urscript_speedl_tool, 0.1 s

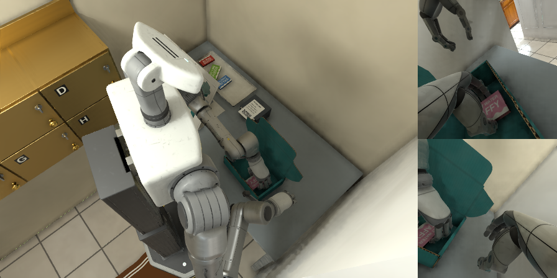R 257 1197 330, 12 99 7, 86 -14 49, 47, tips 13 19 134, 24 83 135, 6 83 135, -11 83 131. L 193 1327 475, 1 100 1, -59 0 81, 50, tips 13 -15 134, 25 -81 136, 7 -82 136, -11 -82 131. Base. Camera 2146, -2 89 46, 100 2 0

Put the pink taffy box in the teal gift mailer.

speedl(in_tool([0.000, 0.000, 0.000, 0.00, 0.00, 0.00]), a=5) # right
rq_move(139) # right
set_thumb([0.000, 0.000, 0.000]) # right
set_index([0.000, 0.000, 0.000]) # right
set_middle([0.000, 0.000, 0.000]) # right
set_ring([0.000, 0.000, 0.000]) # right
speedl(in_tool([0.000, 0.000, 0.000, 0.00, 0.00, 0.00]), a=5) # left
rq_move(168) # left
set_thumb([0.010, 0.080, 0.020]) # left
set_index([0.006, -0.046, 0.014]) # left
set_middle([0.002, -0.013, 0.015]) # left
set_ring([0.000, -0.019, 0.009]) # left
set_base([0.000, 0.000, 0.00])
